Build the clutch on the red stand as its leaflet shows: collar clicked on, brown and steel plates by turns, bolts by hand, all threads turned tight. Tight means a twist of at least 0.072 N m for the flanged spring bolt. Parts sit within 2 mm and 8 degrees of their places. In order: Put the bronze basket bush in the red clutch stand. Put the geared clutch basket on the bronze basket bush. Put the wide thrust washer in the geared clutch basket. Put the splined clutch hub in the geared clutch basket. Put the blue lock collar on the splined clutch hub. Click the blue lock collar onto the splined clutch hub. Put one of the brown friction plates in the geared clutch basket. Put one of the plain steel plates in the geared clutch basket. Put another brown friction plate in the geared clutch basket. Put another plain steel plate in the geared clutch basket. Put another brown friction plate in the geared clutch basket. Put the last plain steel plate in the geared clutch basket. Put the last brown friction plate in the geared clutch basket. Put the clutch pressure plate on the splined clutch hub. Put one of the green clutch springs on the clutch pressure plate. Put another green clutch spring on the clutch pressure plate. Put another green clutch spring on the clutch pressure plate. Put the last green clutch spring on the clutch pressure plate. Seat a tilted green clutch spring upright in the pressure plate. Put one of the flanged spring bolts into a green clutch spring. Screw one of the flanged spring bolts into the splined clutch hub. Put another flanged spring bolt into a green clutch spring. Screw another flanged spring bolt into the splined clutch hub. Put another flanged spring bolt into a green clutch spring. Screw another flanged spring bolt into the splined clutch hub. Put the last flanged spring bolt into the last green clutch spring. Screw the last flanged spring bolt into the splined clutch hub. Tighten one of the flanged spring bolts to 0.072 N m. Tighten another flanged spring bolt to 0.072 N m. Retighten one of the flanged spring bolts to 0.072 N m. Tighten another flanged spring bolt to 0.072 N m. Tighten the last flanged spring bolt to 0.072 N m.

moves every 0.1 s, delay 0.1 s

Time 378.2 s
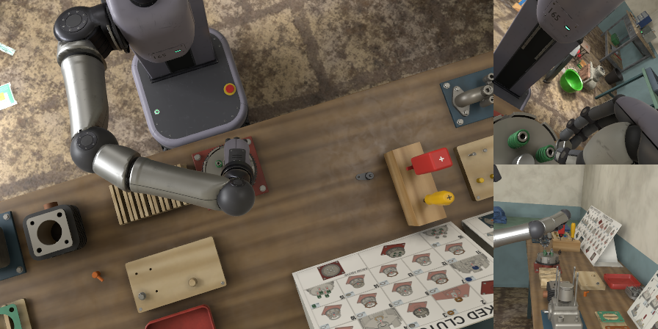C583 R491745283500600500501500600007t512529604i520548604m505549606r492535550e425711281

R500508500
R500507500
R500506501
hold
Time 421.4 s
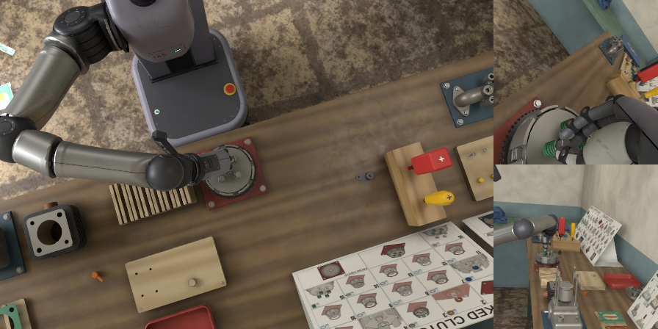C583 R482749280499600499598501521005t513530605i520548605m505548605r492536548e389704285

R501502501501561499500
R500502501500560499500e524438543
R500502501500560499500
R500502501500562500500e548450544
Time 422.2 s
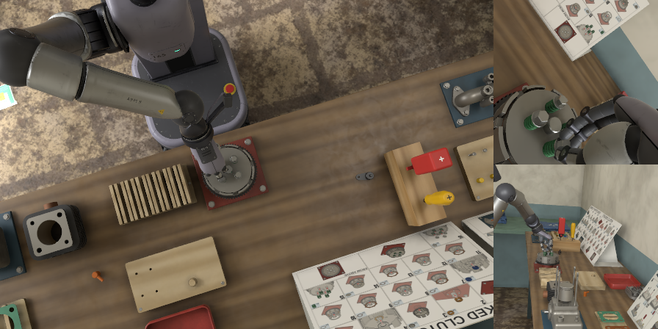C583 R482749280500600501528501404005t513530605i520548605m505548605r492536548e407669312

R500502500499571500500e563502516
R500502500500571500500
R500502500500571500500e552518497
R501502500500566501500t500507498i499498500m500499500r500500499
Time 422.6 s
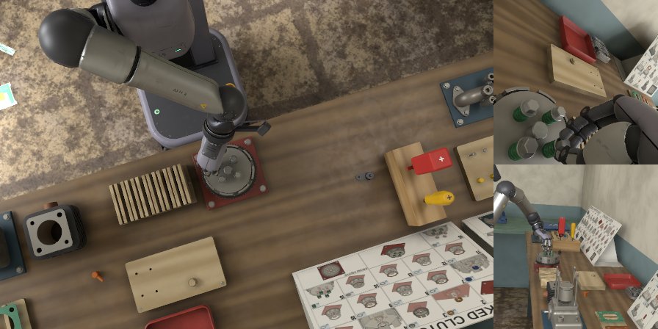C583 R482749280501600500448501415005t513530605i520548605m506547605r492536548e428668320

R501502500500549501500t500502500i500499500r500500499
R501502501500523501500t500499500i500501500m500501500r500500501
R500502500500487500500t501498500i500503500m500503500r500500501e492497499
R500502500500458500500t501497499i500504499m500504500
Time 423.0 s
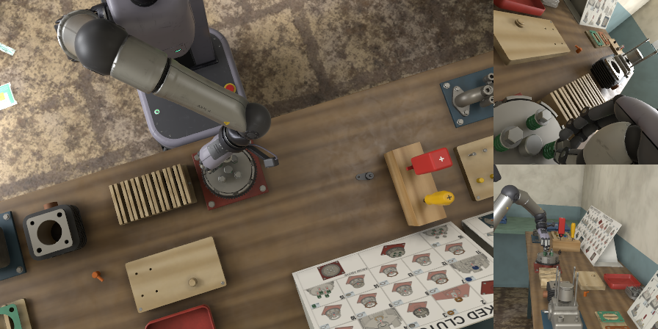C583 R482749280500600500413500450007t512528605i520548605m505547604r492536548e439674319

R500501500500439500500t501496500i500505500m500506501e457483500
R500500500500431500500i500502500m501507502
R500500501500429500500e441490490
R500499501500429500500t500499500
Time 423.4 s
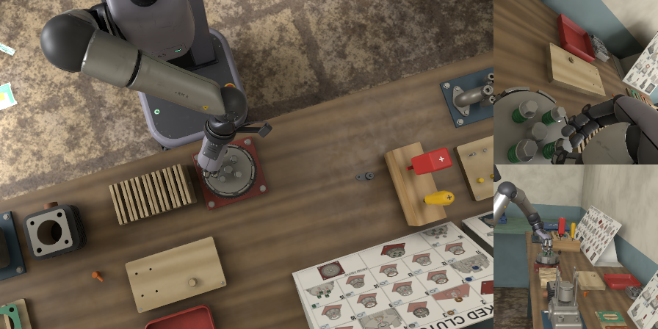C583 R482749279500600500465500406015t513525605i520553605m506553605r492536548e428669318

R500499502500430500500m499500500
R500499502500430499500m500499500r500500501e434518470
R500499501500431499500t499500500i500501500r500499504
R500499500500433499500m500501500e439545456
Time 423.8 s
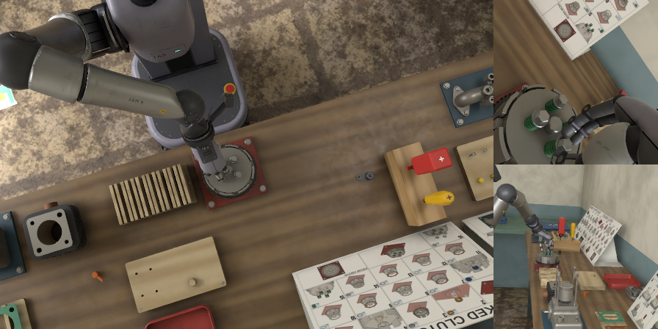C583 R482749280500600501547501412016t513524605i520552605m506554605r492536548e407670311

R500499499499436499500m500501500r500499504e449555455
R500500499499439499500i500501500r500499504
R500500499499440500500
R500500499499439500500
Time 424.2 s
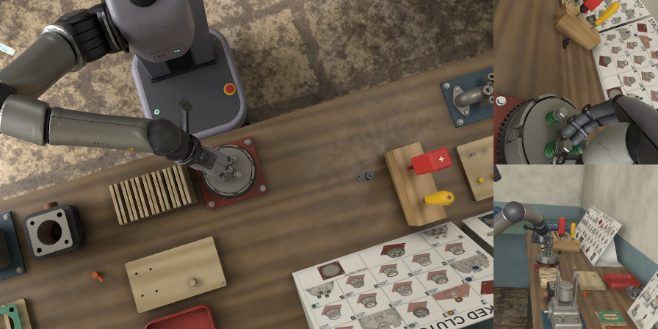C583 R482749280500600501595501468017t513524605i520554605m506554605r492534554e388686296

R501499500500436500500r500500501e507553468
R501499500500433499500
R501499501500430499500
R502499501500429499500
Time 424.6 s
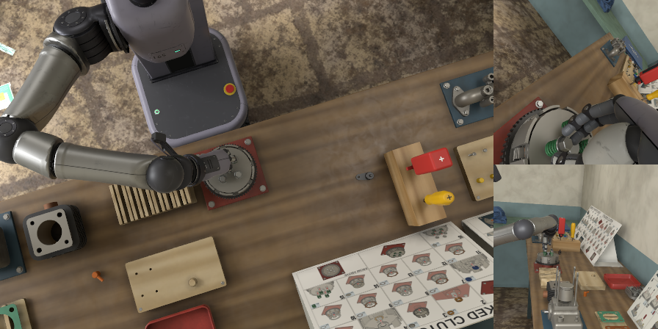C583 R481749280499600500591501542017t513524605i520554605m506554605r492534555e389704285

R502499502500429500500e555520484
R502500502500429500500
R501500501500438500500t500506499i500496500m500495500
R501499501500458500500
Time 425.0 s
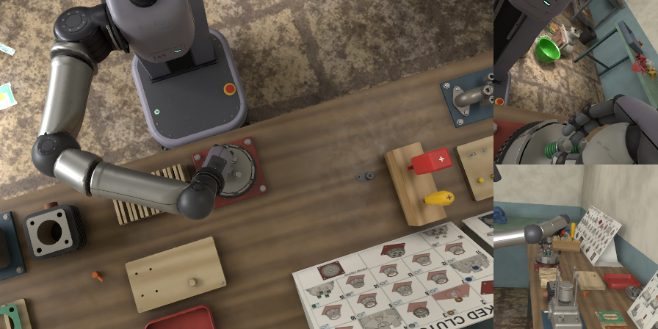C583 R482749280500600500530500596017t513524605i520554605m506554605r492534555e406712279

R500499501500477501500t500506500m500495500
Rt500500501i500496500m499499500
R500500501t500499500i500496500
hold
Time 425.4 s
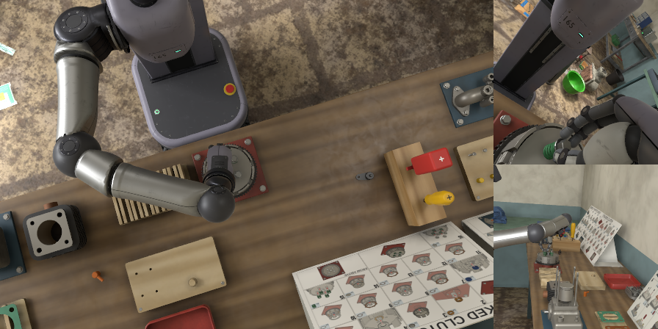C583 R482749280500600501501499600010t512528605i520549605m505551606r492534555e416713279

R500500501499500500500i499495500
Rt500505499i499499500m500498499
Rt501508498i499499499m500497499r500500498
R501499501500503500500i499499499
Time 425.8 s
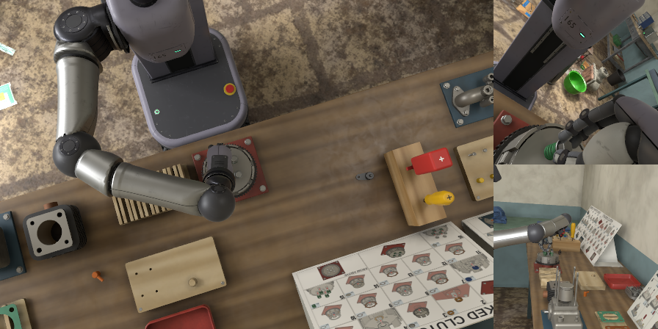C583 R482749280500600500501500600008t512528605i520547606m505551605r492534555e416713279

R501499501500521500500t501510497i499497498m500495497r500500497
R501499501499543500500t501511497e461497501
R500499500499561500500m500495498r500500498
R499499501500568500500t501511497i499496499m500494498r500500498
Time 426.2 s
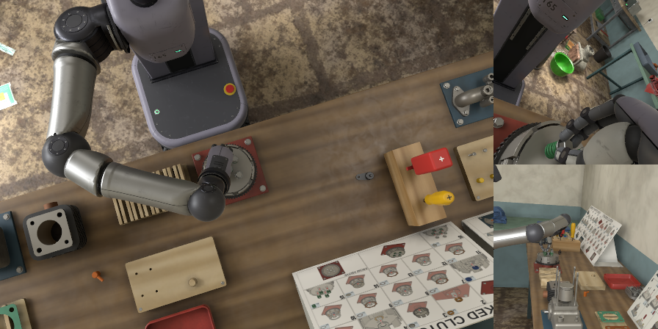C583 R482749280499600499531501595006t512530604i520547605m505551605r492534552e411712279

R500499501501570499500t501512496r500500498e444484515
R500500501501570499500t501513496i499494498m500492497r500500498
R501499501500568499500t501513495r500500498
R501499501500566499500r500500498e475460528
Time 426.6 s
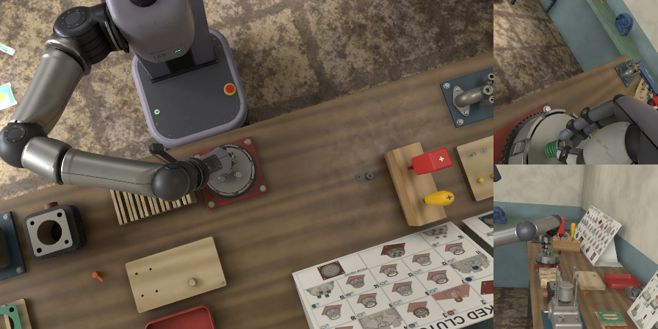C583 R482749280499600500591502542006t513531604i520548605m505551606r492534550e392707283

R501499501500563498500r500501498
R501500501500561498500
R501500501500560499500
R501500501501560500500
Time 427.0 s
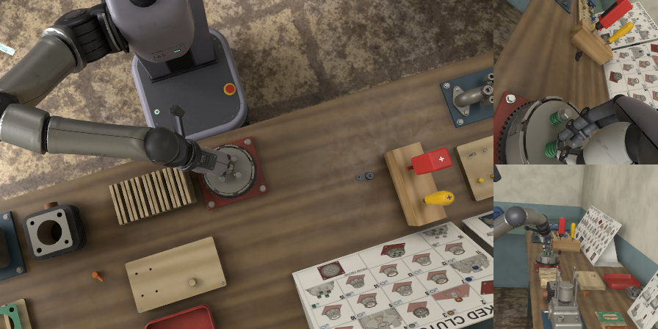C583 R482749280499600500595501468006t513531604i520547605m505551606r492535548e387691293

R501499500500561500500t502513495r500501499
R500499500500565500500e556457545
R500500499499568500500e560471535
R500500500499570499500
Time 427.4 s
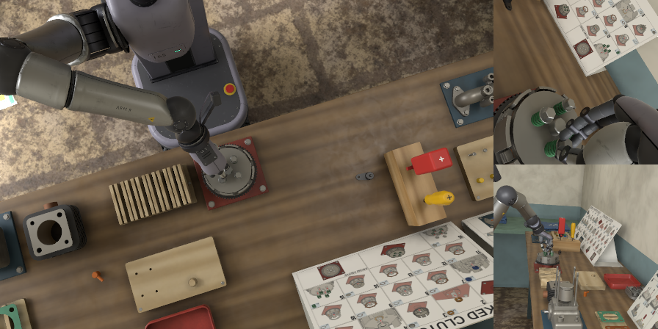C583 R482749280499600501549501413006t513531604i520548605m505551606r492536547e401672310

R500500500499571499500e563493522
R500500500499571500500
R500500500500570500500e557510509
R500500501500570500500e548518494
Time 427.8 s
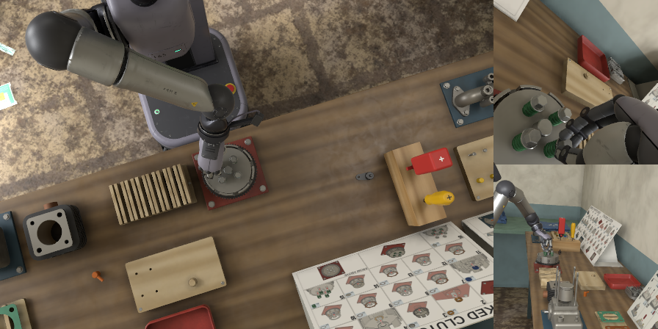C583 R482749280500600500467500405005t514531604i520548605m505551606r492536547e423668319

R500500501500566500500t500510497i499496499m500494498e539522486
R500499501500549500500t500503499i500498499m500498499
Rt500499500i500501500m500501500
R499499501500490500500t500498500i500503500m500502500
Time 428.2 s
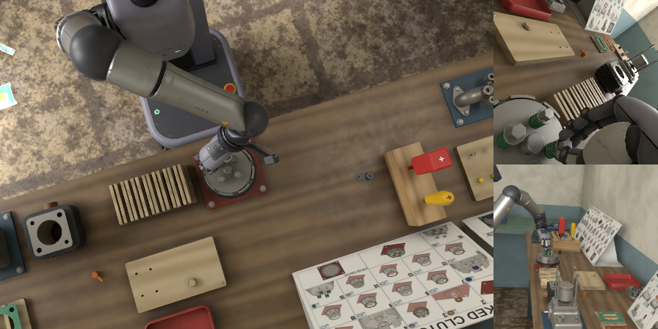C583 R482749280500600500414500449006t513530604i521547605m505551606r492536547e437674317

R499500501500459500500t500497500i500504500m500504500e474488502
R499499501500439500500t500497500i500504500m500504500
R499499501500431500500e449486496
R500499501500429500500
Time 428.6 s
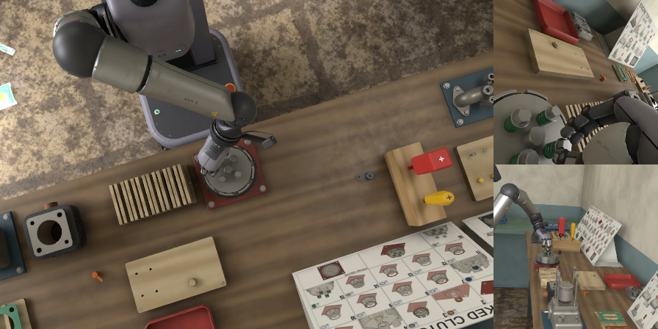C583 R482749280500600500444501417014t513526604i521552605m505555606r492536547e432671317

R501499501500429500500e438499483
R501499501500430500500
R500500501500431500500i500501500m500499500r500499503e434519471
R500500501499432499500t500499500r500499504
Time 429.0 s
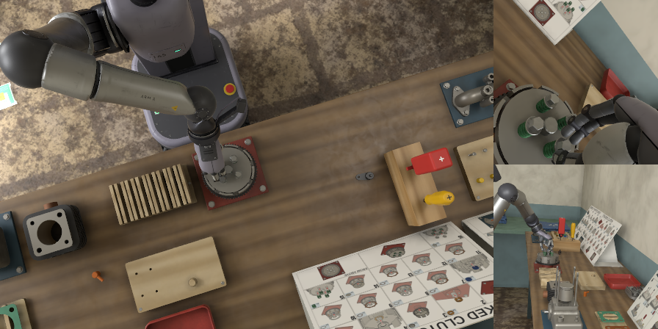C583 R482749280499600501525501403015t513526604i521553605m505555606r492536547e412670312

R500500501499434499500r500500505
R500499500499437499500r500499505e450550461
R500499499499440500500i499501500r500499504
R500500498500441500500r500499503e473560462
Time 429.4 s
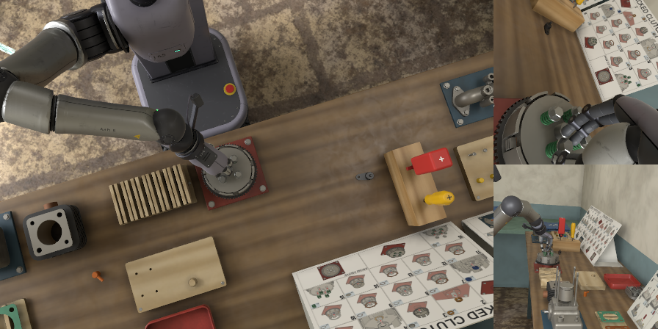C583 R482749280500600501586501449016t513525604i521553605m505554606r492535553e392681300

R500500499500439500500
R500500500500436500500r500500501
R501500500500433499500
R501500501500431499500e533537474
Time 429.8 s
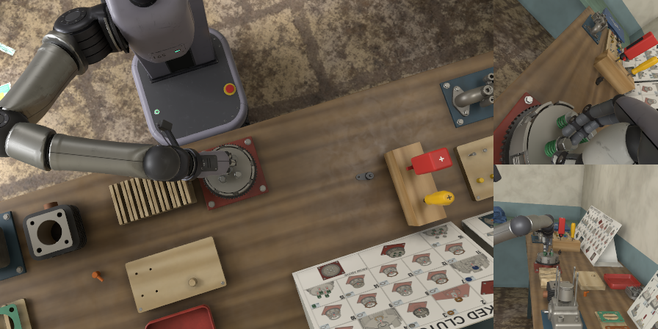C583 R481749280498600500598502519017t513525604i520554605m505554606r492534555e387700288

R502500501500429499500
R501499502500429499500
R501499502500429500500e559514489
R501499502500435500500t500505500i500496500m500494499
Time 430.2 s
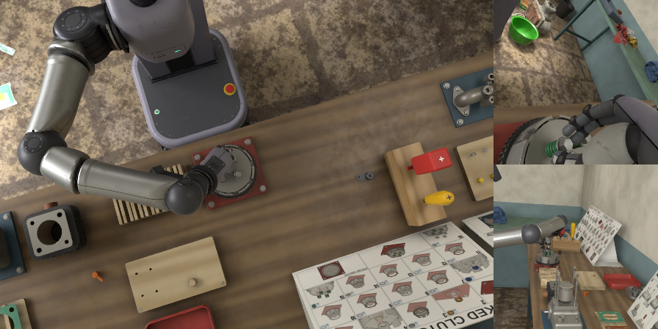C583 R482749279500600500552500585017t513525604i520554605m505554606r492534555e400711280

R502499501500454500500
R501499501500474500500i500496500m500494499
R500500501499489501500t499500500i500496500m500499500
Ri500496500
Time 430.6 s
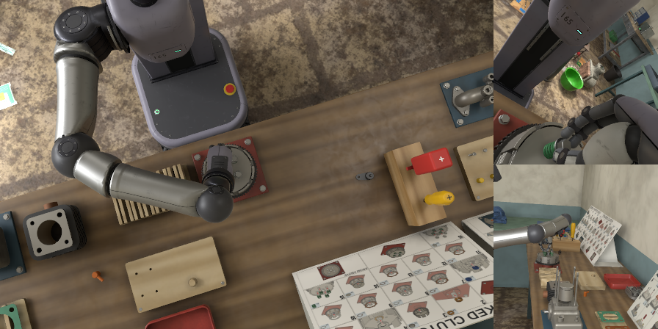C583 R482749280501600501503499600010t513528605i520550605m505550606r492534555e415713279

Ri500495500
hold
Rt501506498i500499499m500497499
R501499501500501500500t501511497i499498498m500495498r500500498
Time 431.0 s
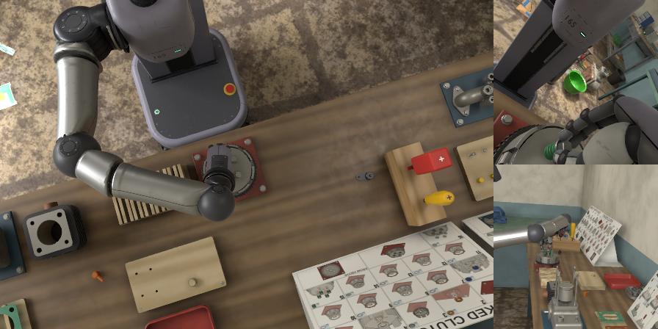C583 R482749280500600500501500600009t512527605i520547606m505550606r492534555e416713279

R501499501500517500500t502514496i499496498m499493497
R500499501500539500500t501510497i499496498m499494497r500500497
R500499501500558500500i499496499e449495503
R500500501500567500500r500500498
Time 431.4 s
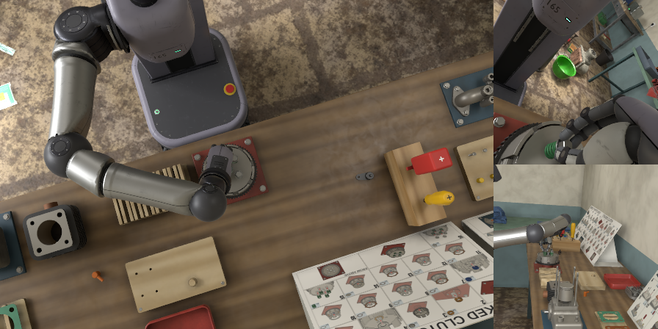C583 R482749280499600500527501596006t513530604i520547605m505550605r492534553e412712279

R500499500500570499500t501511496r500500498
R500499500500570499500t501512496i499495498m500493497r500500498e449479519
R500499500500569499500t501513496r500500498
R501499501500567499500r500500498
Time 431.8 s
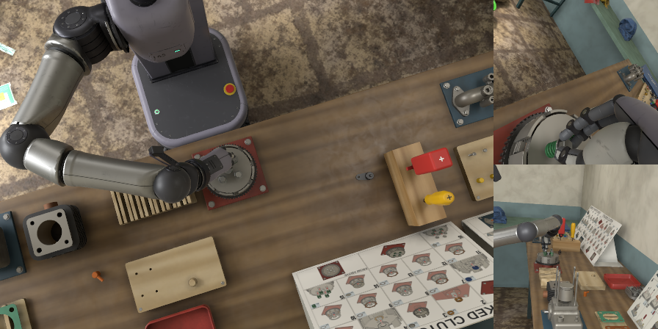C583 R482749280499600499589502545006t513530604i520547605m505550605r492534550e393708283

R501499501500564499500i499494498m500492497r500500498e486454530
R501500501500561498500t501513495r500501498e502444536
R501500501500559499500
R500500501500560499500
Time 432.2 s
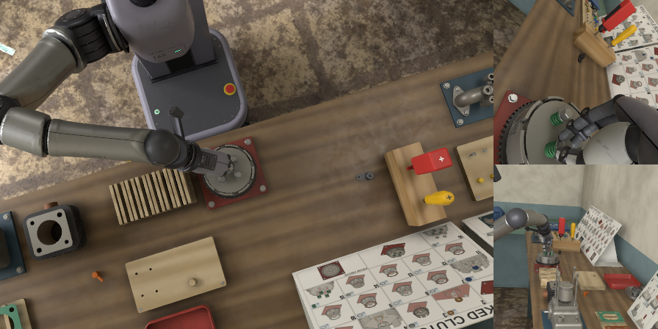C583 R482749280499600500596501472006t513530604i520547605m505550605r492535548e387693292

R500500501500561499500e543447543
R500500500500564499500r499501499
R500500500500567500500
R500500500500570500500e565478532
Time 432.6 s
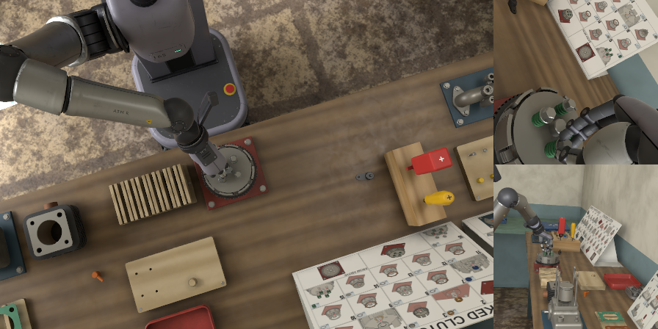C583 R482749280500600501553501415005t513531604i520547605m505550606r491536547e399674307

R501500500499571500500
R500500500499571500500e563499518
R500500501500570500500
R500500501500570500500e553514503
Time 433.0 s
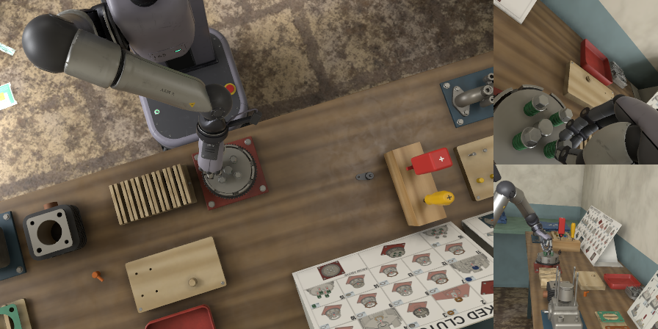C583 R482749279500600500471500404005t513531604i520547605m505550606r491536547e421668318

R500500501500568500500t501511496i499495498m500493497e545520494
R500500501500553500500t500505499i499498500m500497499
R500500501500531500500t500499500i500501500m500501500
R500500501500496500500t500498500i500502500m500502500
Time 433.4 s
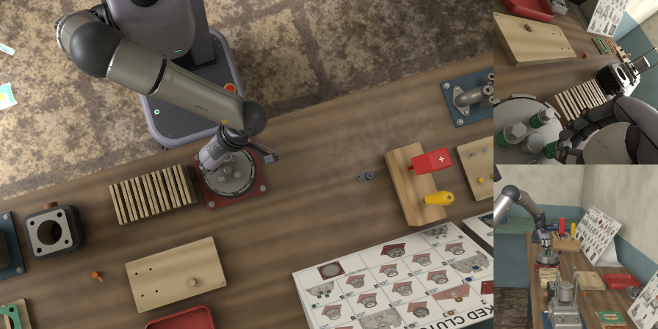C583 R482749280500600500414500448006t513530604i520547605m505550606r491536547e437673318

R500500501500464500500t500497500i500504500m500504500e478489501
R499499501500442500500t500497500i500504500m500505500
R499499501500433500500e451484497
R500499501500430500500t500498500i500502500
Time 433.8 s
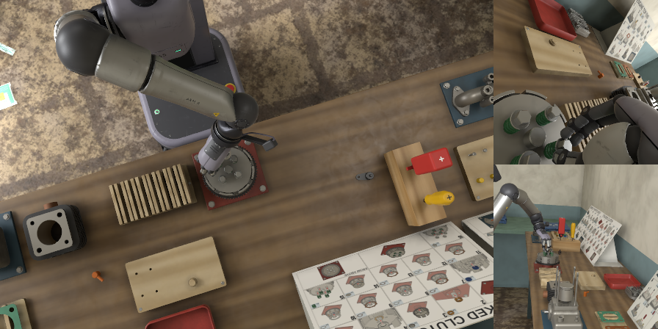C583 R482750280500600500441501419014t513526604i520551605m505554606r491536547e433671318

R501499501500430500500e439497485
R501499501500430500500i500501500
R500500501500430500500i500501500m500499500r500499504
R500500501500431500500i500501500r501498505e435526468
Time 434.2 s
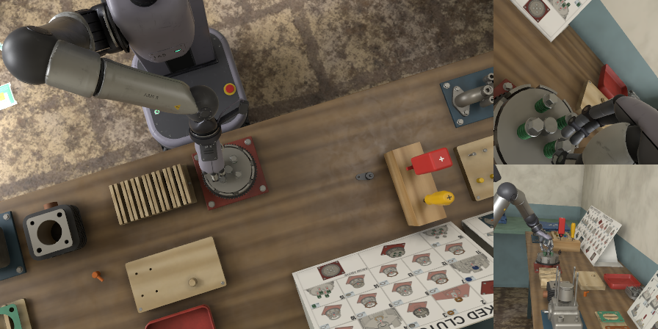C583 R482749280500600501521501402016t513525604i520552605m505555606r491536547e413669313

R500500501499434499500i500501500r501498506
R500499500499437499500i500501500r500499505e447550459
R500499500499439499500r500500504
R500499499500440500500
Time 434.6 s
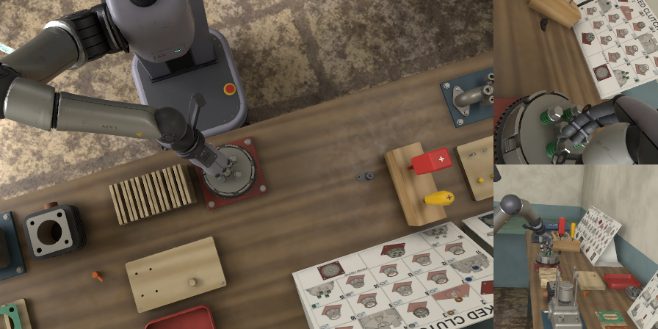C583 R482749280499600501584501446016t513525604i520554605m505554606r492534553e393680301

R500500498500440500500
R501500499500439500500e499554467
R501500500500436499500
R501500501500433499500
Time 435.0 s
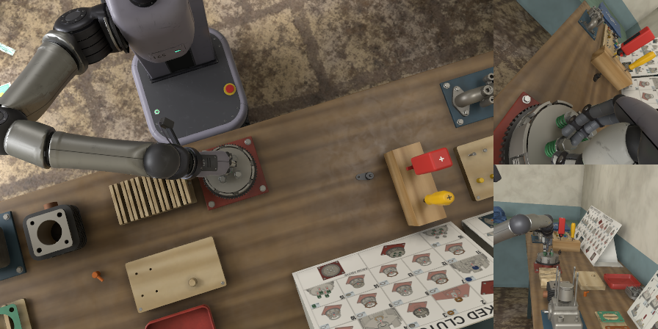C583 R482749280498600500599501514016t513525604i520554605m505554606r492534555e387699289

R501500501500430499500
R501499501500429499500e551523482
R501499502500429500500
R501500502500432500500t500503500i500497500m500496500
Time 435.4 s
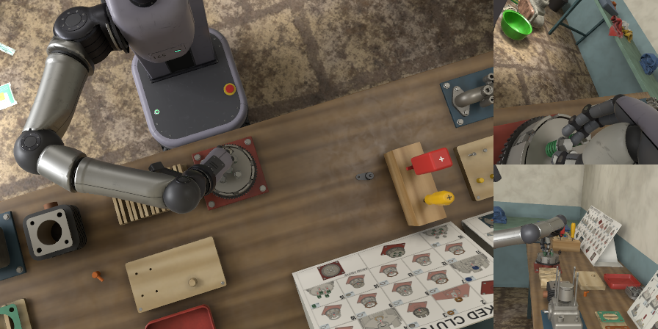C583 R482749279500600500557500582016t513525604i520554605m505554606r492534555e398710281

R501500502500448500500t500505500i500496500m500494500
R501500501500468500500i500495500
R501499501499485501500t500505500i500495500m500494500
Rt499499500i500495500m500499500
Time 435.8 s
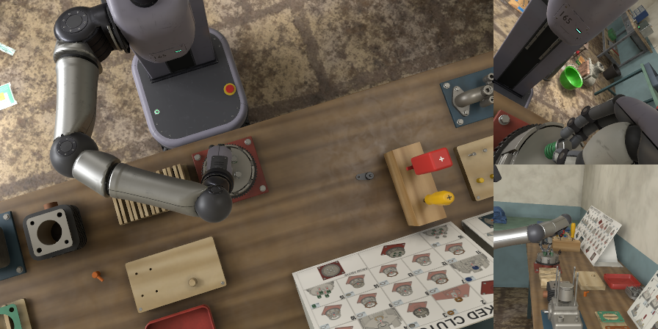C583 R482749280501600501504499600009t513528605i520550605m505550606r492534555e414713279

Ri500495500m500500499
Rt500504499i500499500m500497499
Rt501510497i499498499m500495498r500500499
R500500500500500500500t501513496i498496498m500493497r500500497
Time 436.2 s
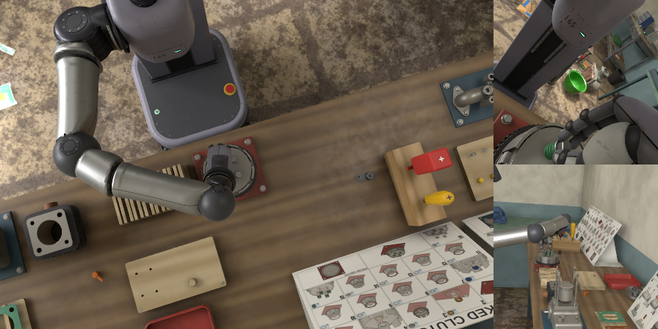C583 R482749280500600500501500600008t513528605i520547606m505549606r492534555e416713279

hold
Ri499496498
R500500501500511500500r500500498
R500500501499533500500r500500498e471500499
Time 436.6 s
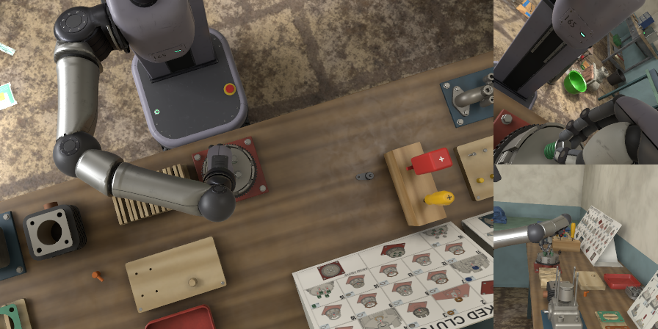C583 R482749280500600500501500600006t513529604i520547605m505549606r492534552e416713279

R500500500499553500500
R500500500500565500500t501512496r500500498
R500500500501569500500t501513496i499495498m499492497r500500498
R500500501501570499500t501515495i499494498m499491496e447481517
